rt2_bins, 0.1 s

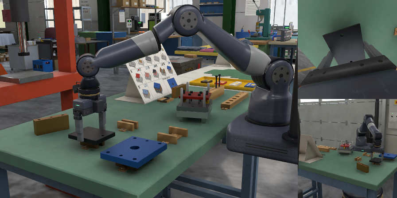R 527 421 893, 0 0 -100, -1 -100 0, 96. Base. Camera -176 1190 1252, 52 -82 -23, -85 -53 -1

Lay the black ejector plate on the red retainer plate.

0 128 128 130 128 128 128 57 128 128 128
